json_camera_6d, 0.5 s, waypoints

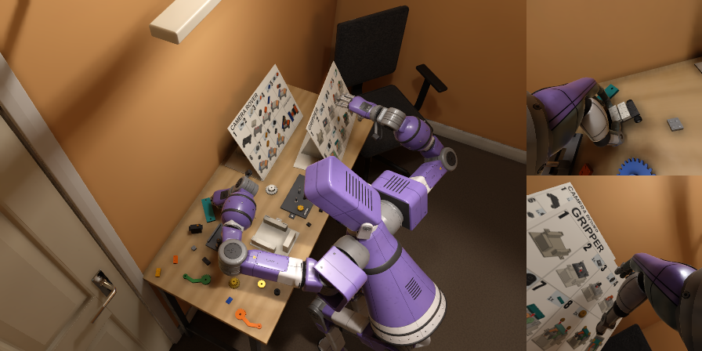R 348 -262 1719, -18 -5 98, -80 -58 -18, 96, tips 15 -12 123, 21 106 124, 4 106 125, -13 107 122. L -155 116 1738, 4 46 89, 100 5 -7, 16, tips 17 -25 107, 17 -67 108, 7 -45 63, -10 -43 56. Base. Camera 1495, -2 -58 -82
{"right": {"position": [0.348, -0.262, 1.719], "rotation": [-0.576, 0.815, -0.064, -0.797, -0.577, -0.176], "gripper": 0.096, "thumb": [0.015, -0.012, 0.123], "index": [0.021, 0.106, 0.124], "middle": [0.004, 0.106, 0.125], "ring": [-0.013, 0.107, 0.122]}, "left": {"position": [-0.155, 0.116, 1.738], "rotation": [0.078, -0.887, 0.454, 0.996, 0.049, -0.075], "gripper": 0.016, "thumb": [0.017, -0.025, 0.107], "index": [0.017, -0.067, 0.108], "middle": [0.007, -0.045, 0.063], "ring": [-0.010, -0.043, 0.056]}, "base": [0.000, 0.000, 0.000]}

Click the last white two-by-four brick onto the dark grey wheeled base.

{"right": {"position": [0.348, -0.262, 1.719], "rotation": [-0.578, 0.813, -0.065, -0.796, -0.580, -0.176], "gripper": 0.096, "thumb": [0.015, -0.012, 0.123], "index": [0.021, 0.106, 0.124], "middle": [0.004, 0.106, 0.125], "ring": [-0.013, 0.107, 0.122]}, "left": {"position": [-0.156, 0.115, 1.740], "rotation": [0.104, -0.897, 0.430, 0.994, 0.075, -0.084], "gripper": 0.001, "thumb": [0.017, -0.029, 0.105], "index": [0.018, -0.062, 0.106], "middle": [0.007, -0.044, 0.064], "ring": [-0.010, -0.043, 0.056]}, "base": [0.000, 0.000, 0.000]}
